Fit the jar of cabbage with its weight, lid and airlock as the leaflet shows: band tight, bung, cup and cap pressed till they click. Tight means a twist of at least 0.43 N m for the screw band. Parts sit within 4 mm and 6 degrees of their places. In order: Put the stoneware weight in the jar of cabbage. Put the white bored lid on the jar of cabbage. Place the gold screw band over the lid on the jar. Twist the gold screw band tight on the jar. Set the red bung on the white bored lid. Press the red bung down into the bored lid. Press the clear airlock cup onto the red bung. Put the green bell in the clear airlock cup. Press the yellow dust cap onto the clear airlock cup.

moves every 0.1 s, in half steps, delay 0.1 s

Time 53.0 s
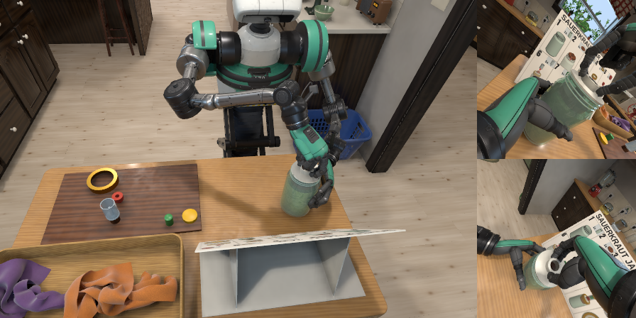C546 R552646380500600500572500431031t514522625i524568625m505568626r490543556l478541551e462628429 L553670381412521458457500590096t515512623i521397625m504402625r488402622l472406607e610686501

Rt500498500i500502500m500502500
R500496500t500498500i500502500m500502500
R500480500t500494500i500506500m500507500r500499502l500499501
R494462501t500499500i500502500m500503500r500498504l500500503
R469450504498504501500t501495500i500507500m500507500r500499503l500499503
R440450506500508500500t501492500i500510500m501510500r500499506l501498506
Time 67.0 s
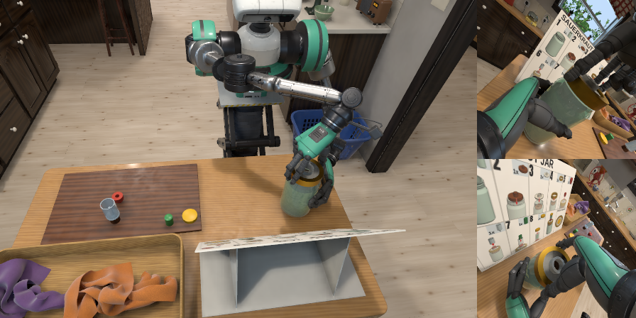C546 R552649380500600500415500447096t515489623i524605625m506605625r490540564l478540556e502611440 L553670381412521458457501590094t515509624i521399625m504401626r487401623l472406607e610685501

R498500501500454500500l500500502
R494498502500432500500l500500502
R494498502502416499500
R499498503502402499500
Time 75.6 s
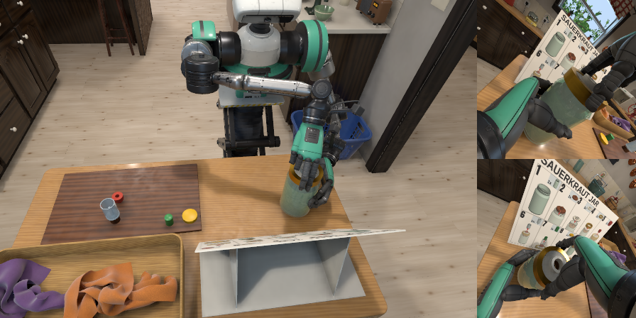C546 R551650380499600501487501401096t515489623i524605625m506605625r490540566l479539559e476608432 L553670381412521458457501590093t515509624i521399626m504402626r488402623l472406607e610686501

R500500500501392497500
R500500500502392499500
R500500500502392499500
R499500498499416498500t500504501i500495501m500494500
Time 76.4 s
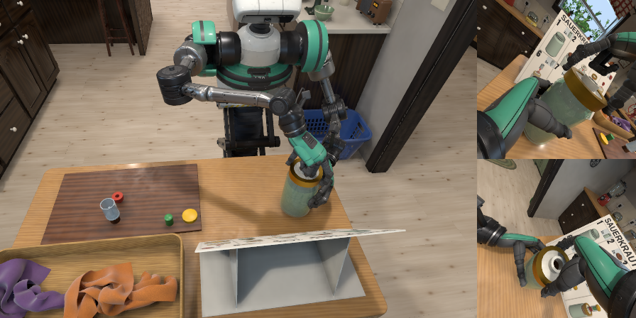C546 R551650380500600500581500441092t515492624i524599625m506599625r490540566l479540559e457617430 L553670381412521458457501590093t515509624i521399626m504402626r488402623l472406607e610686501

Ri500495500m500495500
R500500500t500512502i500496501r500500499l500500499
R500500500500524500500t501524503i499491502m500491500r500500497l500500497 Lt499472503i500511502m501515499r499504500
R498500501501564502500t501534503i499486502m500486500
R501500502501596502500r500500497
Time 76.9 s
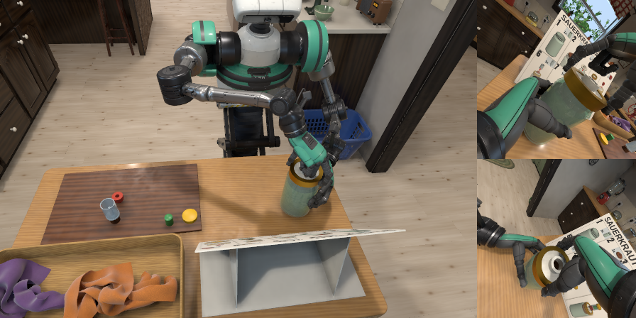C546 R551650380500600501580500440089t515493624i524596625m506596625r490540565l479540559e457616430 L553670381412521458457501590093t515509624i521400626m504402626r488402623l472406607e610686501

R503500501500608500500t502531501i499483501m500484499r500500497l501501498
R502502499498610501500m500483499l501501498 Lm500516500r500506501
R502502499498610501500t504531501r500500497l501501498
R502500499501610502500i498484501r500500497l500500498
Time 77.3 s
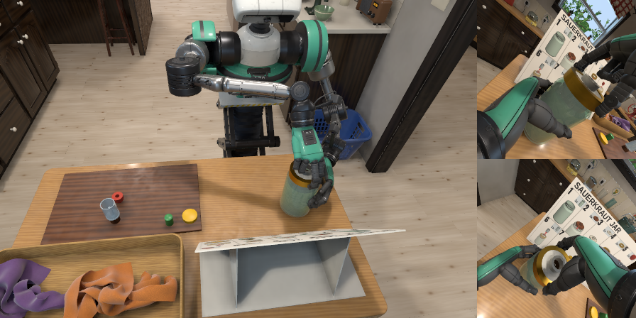C546 R551650380501600501517501401086t513496625i524596626m506596625r491540561l479540555e465609431 L553670381412521458457501590093t515508624i521400626m504401626r487402622l472406607e610686500

R500500500501610502500e614502517
R500500500501604502500t505531501r499501497l500500498
R501500502500596500500
R500500500500584500500t504525502i499487501m500487500r500501499
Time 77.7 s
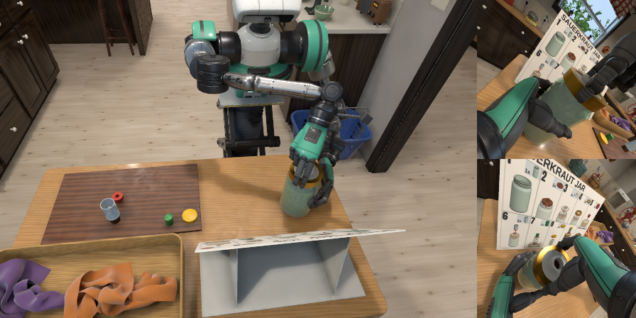C546 R551650380501600500444501417086t513496625i524596625m506596625r490540558l479540553e486608434 L553670381412521458457500590093t515508624i521399626m504401626r487402622l472406607e610686500

R500500500501556502500t501509501i500495500m500495500r500500501
R500498500t499499500i501500500m501500500l500500501
R500498500t500498500i500501500m500501500r500499501
Rt500498500i500502501m500501500
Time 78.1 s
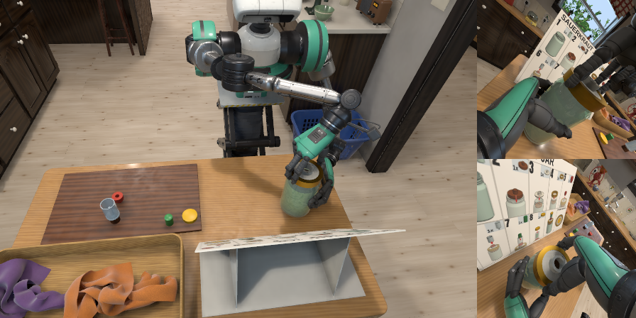C546 R551650380500600500415500447088t513495624i524597625m506597625r490541558l479541552e501610440 L553670381412521458457501590093t515508624i521400626m504401626r487402622l472406607e610686500

Rt501499500i500502500m500502500
Rt501497499i500505500m500506500r500500501l500500501
Rt502496499i500505499m500508500r500500503l500500502
Rm500506500r500500504
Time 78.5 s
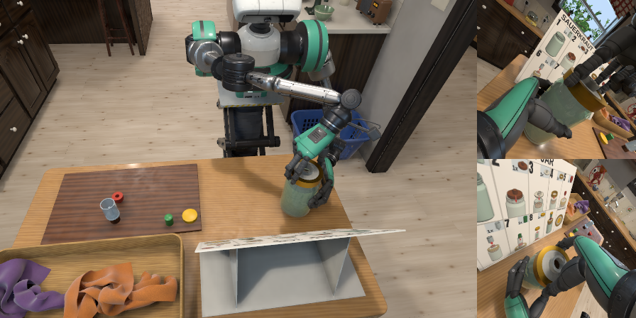C546 R551650380500600500415500447094t513492624i524601625m506600625r490540559l478541553e501610440 L553670381412521458457501590093t515508624i521400626m504401626r487402622l472406607e610686501

Rt501499500m501502500r500499503
R500500500499496498500i500502499r500500502l500500502
R500500500499468498500i500503499r500500502
R500500500500436500500r500500502
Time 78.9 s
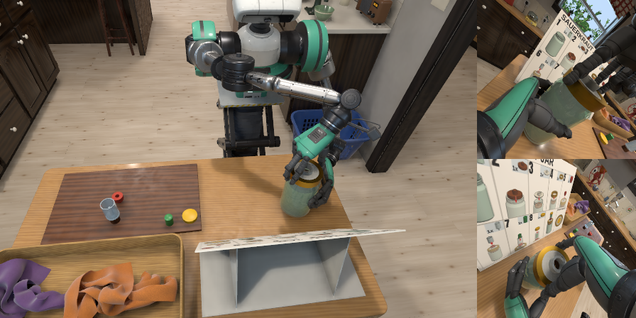C546 R551650380500600500416500446096t515489623i524603625m506606625r490539562l478541555e501610440 L553670381412521458457500590093t515508624i521400626m504401626r487402622l472406607e610686501

R498500501500418500500i500503499r500500502l500500502
R498498501500414500500r500500502l501499503
R500496500502412499500i500501500
R500498500502416499500t500502501i500497501m500497500l501499502
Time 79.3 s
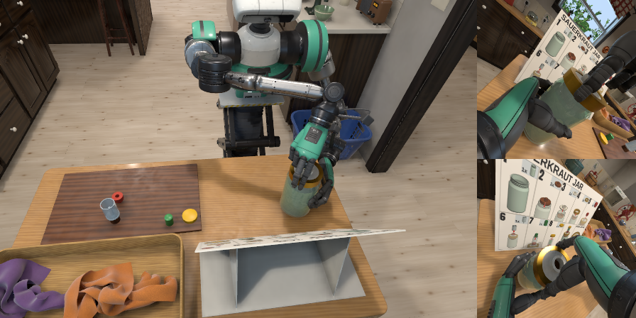C546 R551650380500600500455500411096t515489623i524605625m507606625r490540565l478540558e482607433 L553670381412521458457501590093t515508624i521400626m504401626r487402622l472406607e610686501

R500500500500444500500t500504501i500495501m500495500
Rt500505501i500494501m500495500
Rt500501500i500495500m500495500
R499500498i500496500m500495500
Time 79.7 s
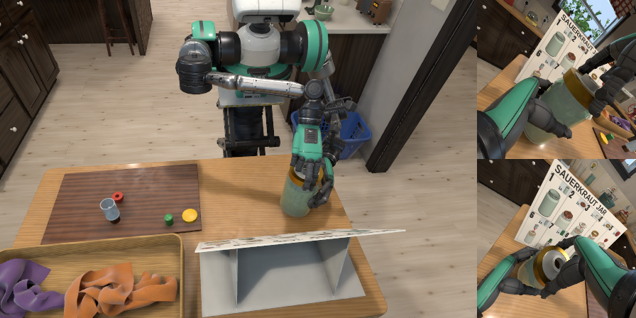C546 R551650380499600500494500400095t515491624i523600626m507601625r490540566l479539560e471608431 L553670381412521458457501590093t515508624i521400626m504401626r487402622l472406607e610685501

Ri500501500m500495500
Rm500495500
Rt500508502i500497500m500498500
R500500500500514500500t500519504i500490501m499492500r500501498l500500498
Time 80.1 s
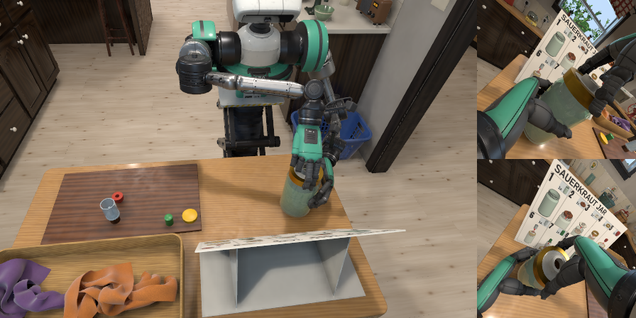C546 R551650380500600500494500400094t515490623i524600625m507597625r490540566l479539560e471608431 L553670381412521458457500590093t515508624i521400626m504401626r487402622l472406607e610686501

R501500502500528500500t500529504i499485501m499487500r500500497
R500500500500536500500t501531503i499485501m499484499l501500497
R498500501500536500500i499484501m500483499r500500497
R498500501500536500500r500500497l501500497
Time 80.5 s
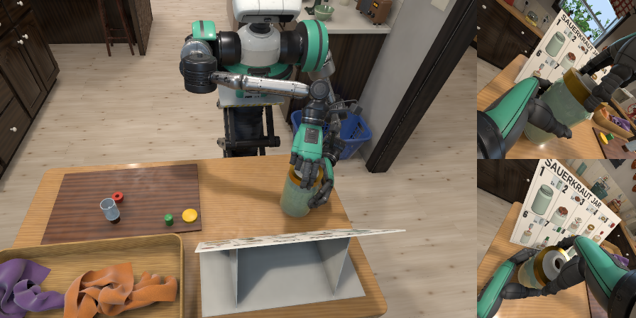C546 R551650380500600501478501402087t514494625i524597625m506597625r491540563l479539558e475607432 L553670381412521458457501590093t515508624i521400626m504401626r487402622l472406607e610686501

R498500501500536500500
R500500500500538500500i498484501r500500497l500500498
R500500500500538500500l500500498
R498500501500538500500r499500497l500500498 Lt499473503r501506501
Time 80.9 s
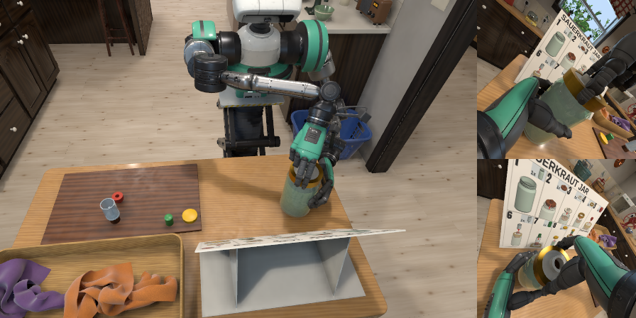C546 R551650380501600501453501412087t514495625i525596625m507597625r491540560l479539555e483607433 L553670381412521458457501590093t515508624i521400626m504401626r487402622l472406607e610686501

R498500501500536500500t505529502r499501498l500501498
R499500503500528500500t508529502l500501498
R499498503500492500500t511529502i496485501 L498498501500500500500
Rt512528502m497482499r500501499l500501499 Li499510502m499516499r500504501
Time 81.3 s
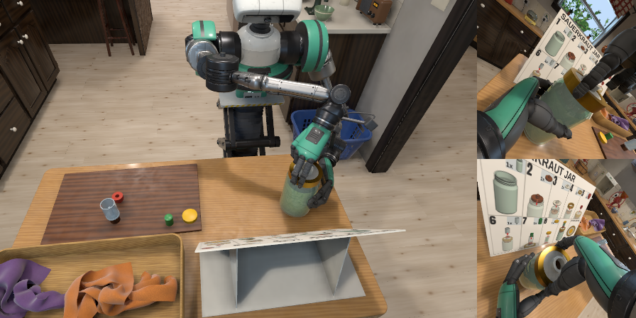C546 R551650380501600500434501424086t509496624i526596625m509597625r490540558l479540552e490608435 L553670381411521459458500591093t514509624i521400626m504402626r488402623l472406607e611685500

hold
hold
Rt505528502i497484501r500502499l500501499
R500498500500506500500
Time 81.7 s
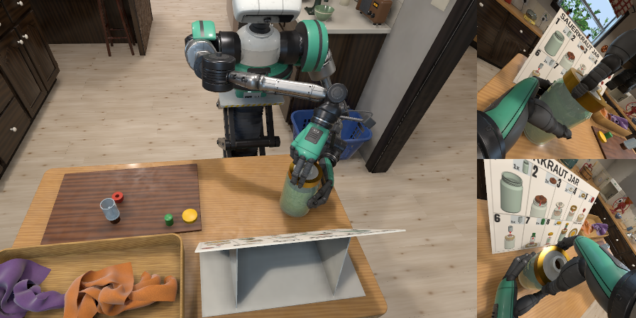C546 R551650380501600500441500419086t515496625i524596625m506597625r490541557l478541551e487607434 L553670381411521460459500591093t514509624i520400626m504401626r488402623l472406607e612685500

R500498500500512500500
R498498501502518499500
Lt501473503r501504500
R499498503500508500500t509527502
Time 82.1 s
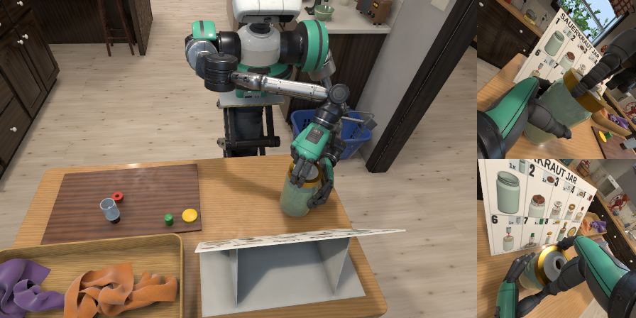C546 R551650380501600500437501423086t512496625i524596625m507597625r490543556l478542551e489608435 L553670381411521460459500591093t514509624i520400626m504401626r488402623l472406607e612685500

hold
L501500502
Rt507518503i498490501m499488500
Rt501504501i499498500m500497500
R499496503t500499500i500501500m500501500
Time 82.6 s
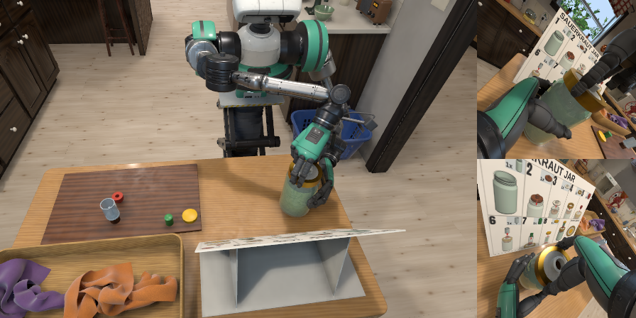C546 R551650380501600500436500424087t513495625i525596625m507597625r490543556l478542551e490608435 L553670381411521460459500591093t514509624i520400626m504402626r488402622l472406607e612684500

Ri500502500m500502500 Lt502473503r500504501
Rt500499500i500502500m500502500
Rt500499500i500502500m500502500
R500500500t501496499i499504500m499507500r500499502l500499501
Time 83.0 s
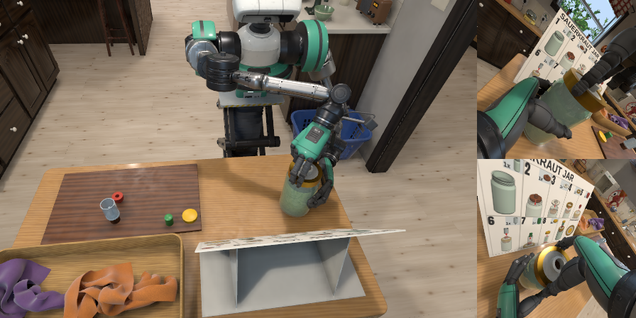C546 R551650380501600500434501425093t512492624i525599625m507600625r490543556l478542551e490608435 L553670381411521459459501591093t514509624i520400626m504402626r488402623l472406607e612685500

Rt503496499m499506500r500497503l501497503
Rt503496499i499504499m499504500r500498506l500498504
R500494500t502498499r500499504l501498506
R500474500t501500500r500500503
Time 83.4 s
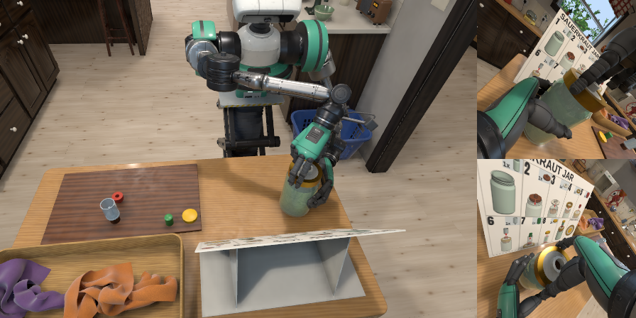C546 R551650380501600500434501425096t514488623i524603625m506606625r490540560l478540554e490608435 L553670381411521459458501591093t515509624i520400626m504402626r488402623l472406607e611685500

R492454501t500503501i500493501m500496500r500500505l501500505
R472440501t500509501i500487501m500490500
R444438500500502500500t500514501i500485501m500487500l500500502e448460496
R414458498500504500500t500514500i500488500m500487500e416448497
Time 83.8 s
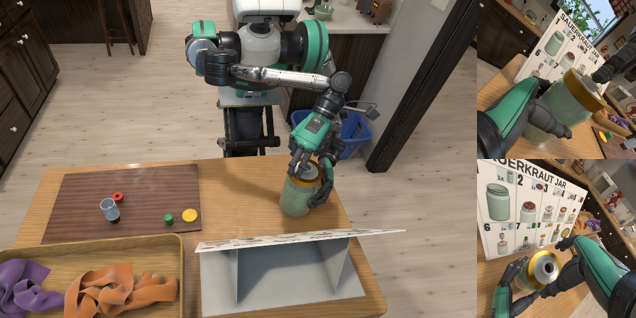C546 R548640380501600500434500425089t515494624i524595625m506599625r490540565l479539559e489604436 L553670381411521459458501591093t515509624i520400626m504402626r488402623l472406607e611685500

R394480497500504500500t500512500i500488500m500488500e398446500
R386496499500506500500t500512500i500488500m500488500e394454506
R386502499502506499500t500514500i500489500m500488500e399462513
R388504498503506501500t500512500i500495500m500489500e404476515
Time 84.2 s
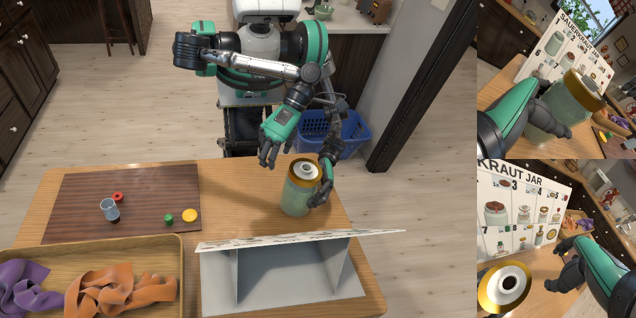C546 R526637380501600499431500427057t515510624i524579625m506584625r490540566l479539560e469593436 L553670381411521459458501591093t515509624i520400626m504402626r488402623l472406607e611685500

R388504498501508502500t500504500i500496500m500495500
R386506499501508502500t500502500m500496500
R388508498501508502500t500502500i500497500
R388510498501508502500t500499500i500499500m500499500
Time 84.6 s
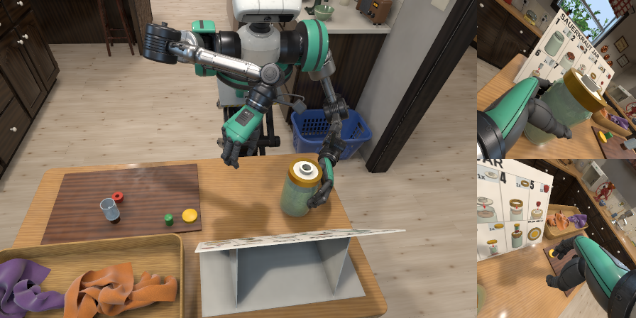C546 R502638379501600500428501431043t515517624i524574625m506576625r490540566l479539560e449591439 L553670381411521459458501591093t515509624i520400626m504402626r488402623l472406607e611685500

R388512498501508502500t500502500i500499500m500499500
R388514498500508500500t500501500i500501500
R389516500500508500500
R391518499501508502500
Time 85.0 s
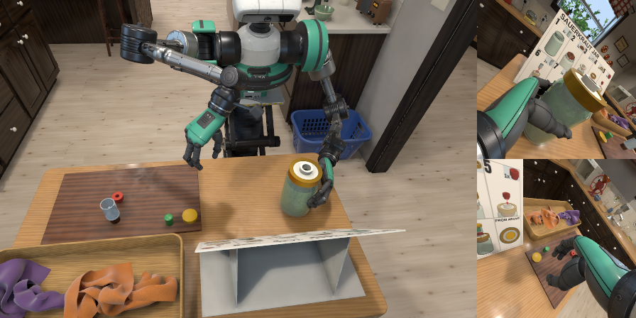C546 R479641379501600500424500435040t515519624i524574625m506574625r490540566l479539560e431595445 L553670381411521459458501591093t515509624i520400626m504402626r488402623l472406607e611685500

R390520497501508502500 Li500510502m500515499r499503500
R390522497501508502500e440524543
R391524499500508500500e445522545
R391524499500508500500
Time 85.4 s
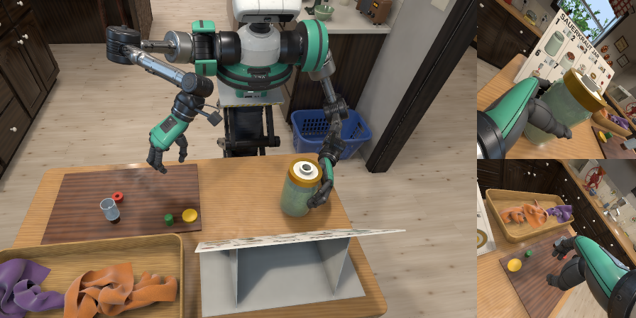C546 R456645379500600500421500439040t515519624i524574625m506574625r490540566l479539560e417600454 L553670381411521459458501591093t515509624i520400626m504402626r487402623l472406607e611685500

R391526499500508500500 Lr500505501
R393530498501506502500
R393534498501506502500
R397542498498506501500
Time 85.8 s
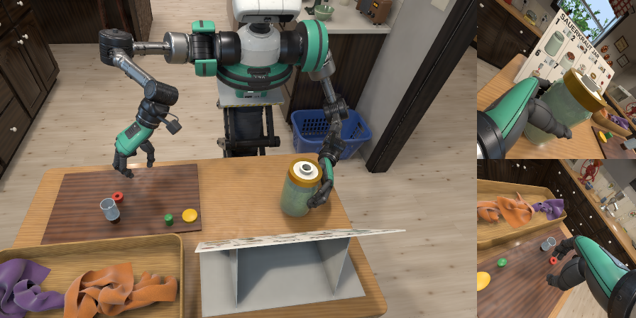C546 R433651378500600501418501443040t515519624i524574625m506574625r490540566l479539560e407607463 L553670381411521459458501591093t515509624i520400626m504402626r487402623l472406607e611685500

R406554499498506501500 Lr500503500
R424570500
R443576498501504502500
R468568501 Lr500505501
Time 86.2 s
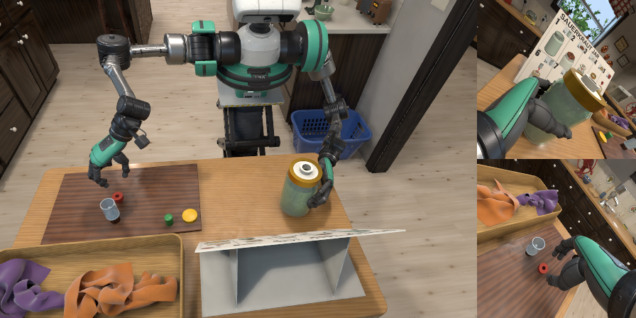C546 R415664378501600501416501446040t515519624i524574625m506574625r490540566l479539560e401614470 L553670381411521459458501591093t515509624i520400626m504402626r487402622l472406607e611685500

R487550501
R498526501
hold
Lr500503500
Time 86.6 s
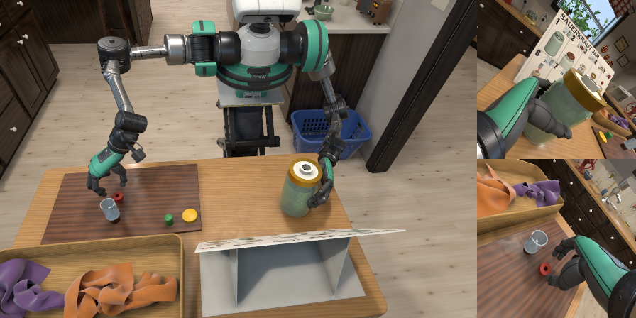C546 R412673378500600501415500447040t515519624i524574625m506574625r490540566l479539560e400617470 L553670381411521459458501591093t515509624i520400626m504402626r487403623l472406607e611685500

hold
R501502502
R503512501 Lr500505501
R503526501
R503536501
R503538501497500499500
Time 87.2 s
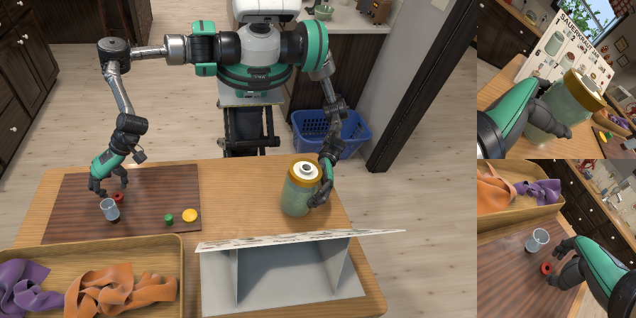C546 R412676378500600501415500447040t515519624i524574625m506574625r490540566l479539560e400618470 L553670381411521459458501591093t515509624i520400626m504402626r487403623l472406607e611685500

R503532501
R501520502t500504500i500496500m500496500
R500510500t500505500i500495500m500495500
R500504500i500495500 Li501509502r500504500
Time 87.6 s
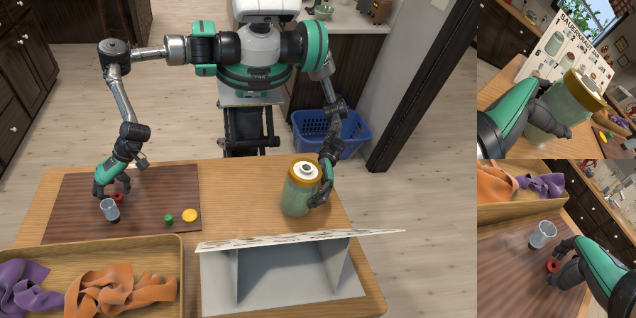C546 R413682378500600500415500447039t515520624i524574625m506573625r490540566l479539560e400619470 L553670381411521459458501591093t515509624i520400626m504402626r487403623l472406607e611685500

Rt500504500i500495500m500495500
Rt500504500i500495500m500495500
Rt500504500i500495500
Rt500499500i500494500m500501500
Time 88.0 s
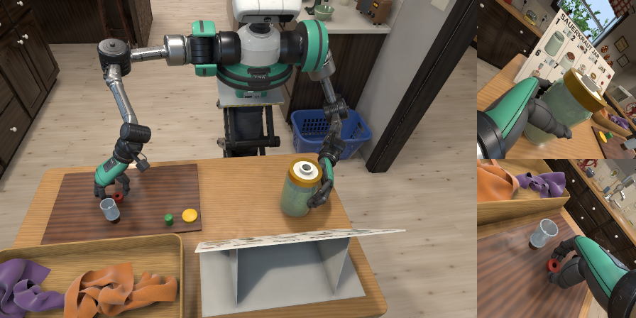C546 R413683378500600499415500447028t515525624i524567626m506567625r490540566l479539560e400619470 L553670381411521459458501591093t515509624i521400626m504402626r487402622l472406607e611685500

Rt500505499i499498499m500498499
Rt501512497i499496498m500495498r500500498l500500498
Rt502517496i499495498m500493498r500500497l501500497
Rt501513497m500495498
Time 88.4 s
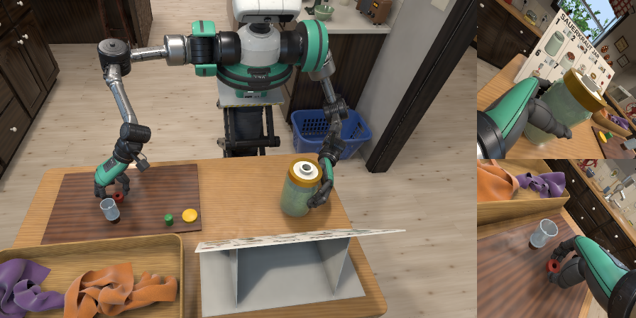C546 R413683378500600499415500447026t515525624i524565625m506566625r490540566l479539559e400619470 L553670381411521459458501591093t515509624i521400626m504402626r487402622l472406607e611685500

R500494500m500494498r500500497l501501497
R501478502500498500500r500500497
R503458503500494500500l501500498
R511432506500488500500t501512497m500493498r500500497l500500498
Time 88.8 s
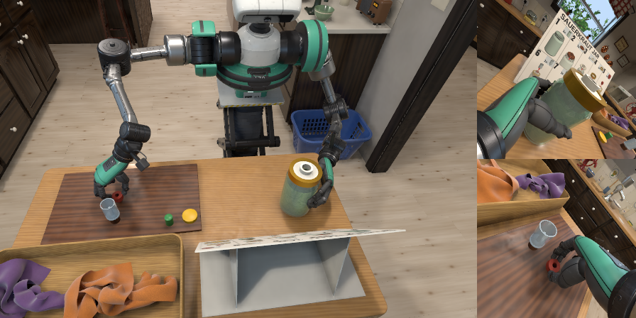C546 R412682378500600500415500447025t515526624i524565625m506567625r490540562l479540556e400619470 L553670381411521459458501591093t515509624i521400626m504402626r487402622l472406607e611685500

R523416514500482500500t501513497i499493498l500500498
R541410524500476500500r500501497l500500498
R555416533501474502500t501515496i499492498m499492497l500501498 Lt501472503i500509502r501505501
R569428540501470502500t502517495
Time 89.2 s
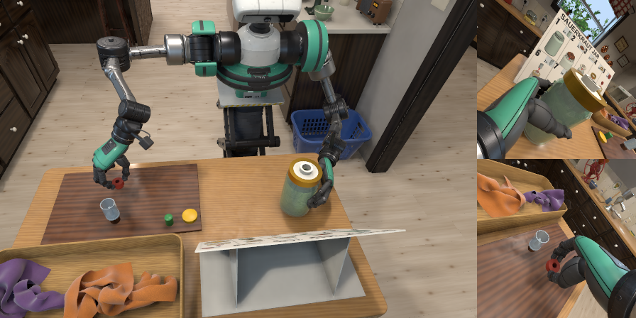C546 R417665381500600499423500437025t515526624i524565625m507566625r491540559l479540553e398618475 L553670381411521459458501591093t515509624i521400626m504402626r487402622l472406607e611685500

R581442546502468499500r499501499
R588456549502464499500m500492497r499501499l500501499
R591464550502464499500
R591470550502462499500
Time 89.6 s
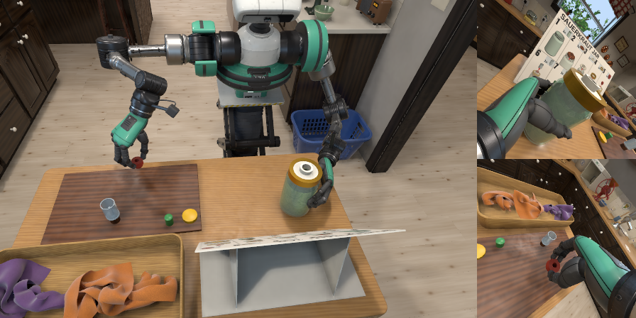C546 R433653390500600499439499421024t515527624i524565625m506566625r490541557l479541552e397618478 L553670381411521459458501591093t515509624i521400626m504402626r488403623l472406607e611685500

R590470548502462499500r500501499e502488504
R589470547502462499500e505480496
R590472542502462499500
R591476535502460499500
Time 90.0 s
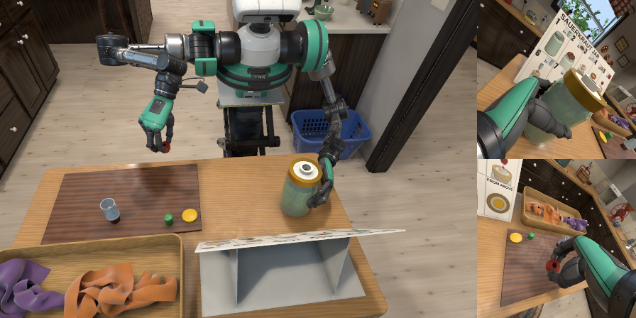C546 R450647399500600499459499409024t515527624i524565625m506566625r490542556l478542551e397616478 L553670381411521459458501591093t515509624i521400626m504402626r488403623l472406607e611685500

R592474528500460500500
R595476523500462500500
R596478516501462497500
R595480509501462497500e532456462
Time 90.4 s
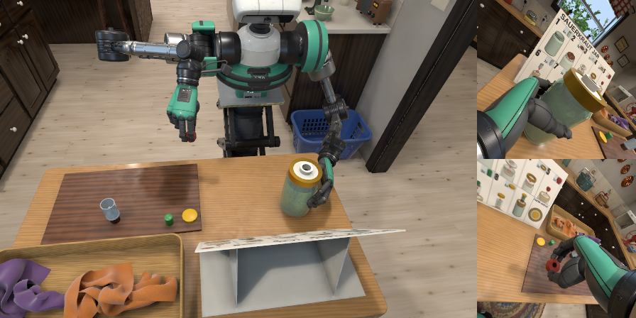C546 R471641406499600499489499401024t515527624i524565625m506566625r490542556l478542551e400610472 L553670381411521459458501591093t515509624i521400626m504402626r488402623l472406607e611685500

R597480502502462499500
R600482494500462500500
R600486485501460497500
R601486477501460497500
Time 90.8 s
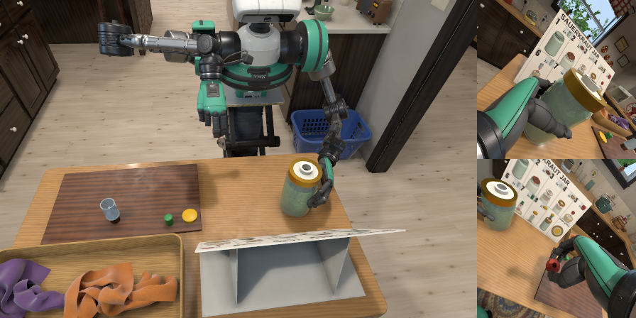C546 R491637407499600500517500401024t516527624i524565625m506566625r490542556l478542551e408601463 L553670381411521459458501591093t515509624i521400626m504402626r488402623l472406607e611685500

R601488468499462498500e563468449
R603490460499464498500
R602492454499464498500 Lt502472504r499504501
R601494451499466498500
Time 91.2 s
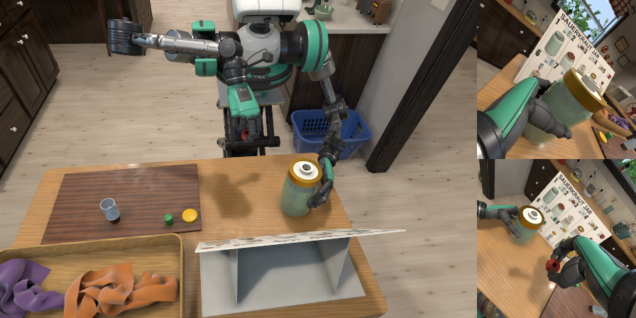C546 R512634401499600500543501410024t516527624i524565625m506566625r490542556l478542551e421594452 L553670381411521459458501591093t515509624i521400626m504402626r488402623l472406607e611685500

R600494449499468498500
R600496449499470498500
R598500449499474498500e591506459
R595506448499478498500e594506466
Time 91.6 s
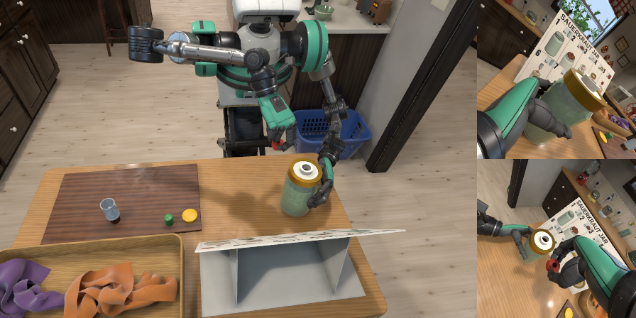C546 R532633391499600500563501423024t515527624i524565625m506566625r490542556l478542551e439594441 L553670381411521459458501591093t515509624i521400626m504401626r487402623l472406607e611685501

R585512455498482496500
R562522467
R536524478
R515516489
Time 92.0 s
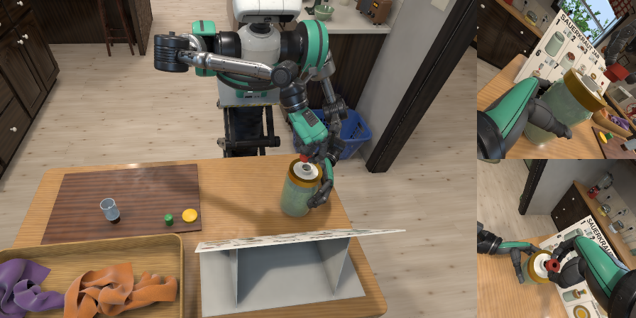C546 R550635382499600500573501431024t516527624i524565625m506566625r490542556l478542551e456596435 L553670381411521459458501591093t515509624i521400626m504401626r487402623l472406607e611685501

R503506497
hold
hold
R499500498t501522493i498489496m499488495
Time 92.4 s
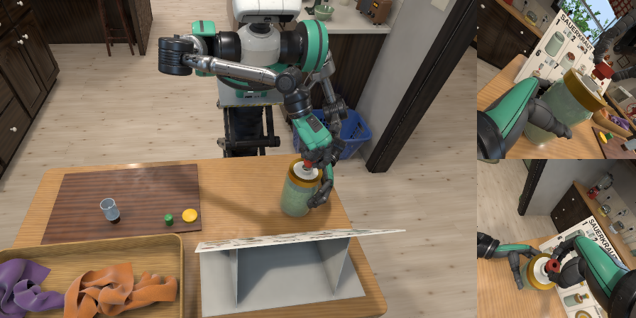C546 R551637381500600500572500431024t516527624i524565625m506566625r490542556l478542551e458597435 L553670381411521459458501591093t515509624i521400626m504401626r487402623l472406607e611685501

R497502497t503533487i497483494m499483493
R495504498t503534486i497482494m499482492
R496508500t504535486r500501500 Lt501472503r501504500
R498510501
R500512500
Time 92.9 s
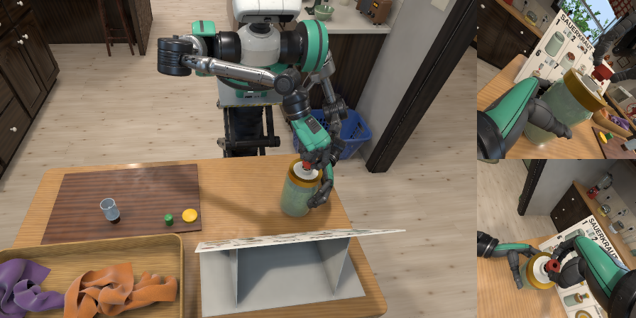C546 R551638380500600500572500431023t515527624i524564625m506566625r490542556l478542551e457597435 L553670381411521459458501591093t515509624i521400626m504401626r487402623l472406607e611685501

R500510500
R500510500
R498514501
R497518499
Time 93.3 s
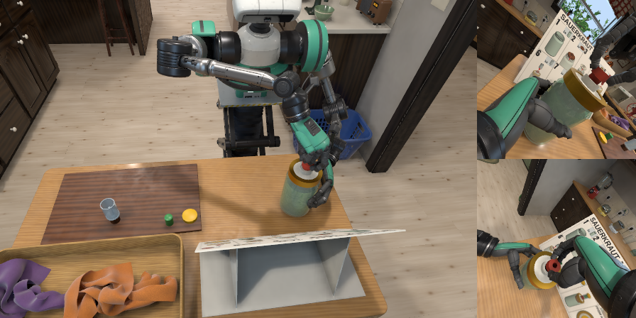C546 R551640380500600500572499431023t515527624i524564625m506565624r490543556l478542551e457598434 L553670381411521459458501591093t515508624i521400626m504401626r488402622l472406607e611685501

R499522498501500502500 Lr500505501
R498526496
R497530497
R496532495t502536485m500485495
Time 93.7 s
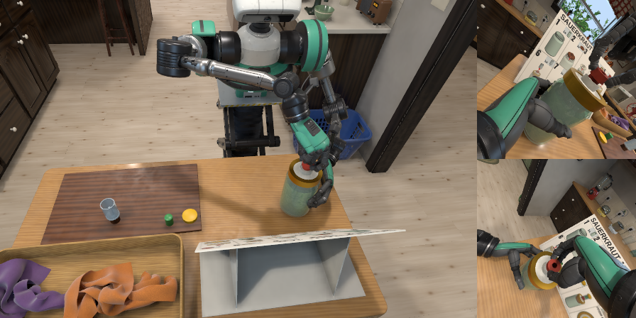C546 R551641381501600499573498431023t516526624i524563625m505564623r490543556l478542551e457598434 L553670381411521459458501591093t515508624i520399626m504401626r487402622l472406607e611685500

R495530493
hold
R495522493
R495512493
